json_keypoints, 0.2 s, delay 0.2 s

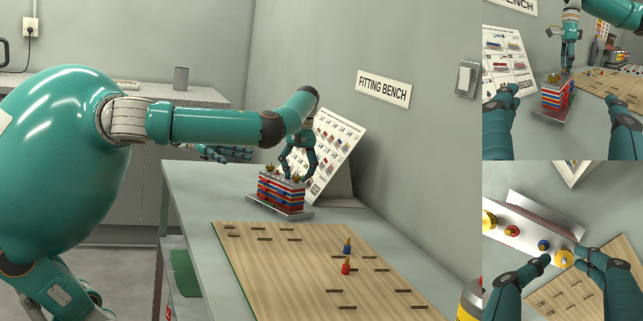R 637 -205 129, 0 0 -100, 56 -83 0, 35, tips 0 -27 146, 12 26 147, -12 26 147. L 556 10 129, 42 -90 -9, -91 -42 0, 126, tips 0 75 145, 12 -74 147, -12 -74 147. Base. Camera -487 -1551 583, 55 80 -24, 84 -54 11
{"right": {"points": [636.3, -204.7, 248.7, 621.2, -181.9, 128.7, 652.1, -227.6, 128.8], "thumb": [0.0, -26.6, 145.8], "index": [11.5, 25.5, 146.8], "middle": [-11.5, 25.8, 146.6]}, "left": {"points": [505.3, 118.1, 139.7, 489.4, -21.1, 128.8, 621.9, 40.5, 129.1], "thumb": [0.0, 75.1, 145.5], "index": [11.5, -74.1, 146.5], "middle": [-11.5, -74.1, 146.5]}, "base": [0.0, 0.0, 0.000]}

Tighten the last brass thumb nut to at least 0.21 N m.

{"right": {"points": [636.0, -206.4, 248.7, 609.0, -201.8, 128.6, 663.7, -210.4, 128.7], "thumb": [0.0, -26.7, 145.7], "index": [11.5, 26.5, 146.8], "middle": [-11.5, 26.0, 146.6]}, "base": [-0.1, -0.1, 0.000]}
